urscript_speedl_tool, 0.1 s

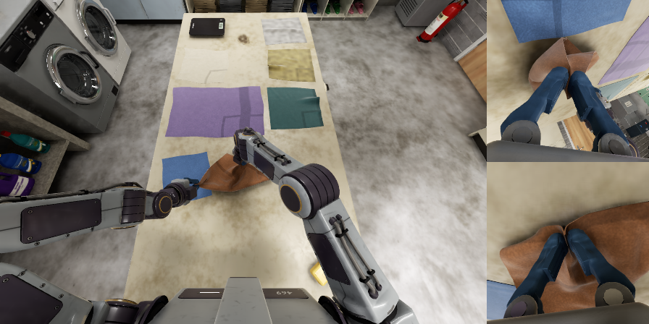R -5 634 251, -6 100 -4, 82 3 -57, 2. L -167 548 129, 25 84 48, -1 -50 87, 1. Base. Head 0 69. Camera 1480, 0 93 36, 100 0 0

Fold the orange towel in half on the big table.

speedl(in_tool([0.000, 0.024, -0.095, 0.12, -0.12, 0.36]), a=5) # right
rq_move(252) # right
speedl(in_tool([0.000, 0.000, 0.000, 0.00, 0.00, 0.00]), a=5) # left
rq_move(255) # left
set_base([0.000, 0.000, 0.00])
set_head([0.00, 0.00])
